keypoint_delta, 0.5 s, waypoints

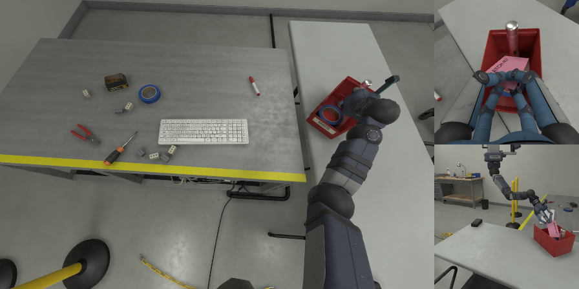R 525 508 389, 43 64 64, 18 63 -76, 2, tips 0 -10 146, 9 -2 145, -1 8 146, -10 0 145. Base. Camera 1418, 0 93 38, 100 0 0

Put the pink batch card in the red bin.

R501564499501501496499496503t500507496i486502491m501492496r508498496 B500500500
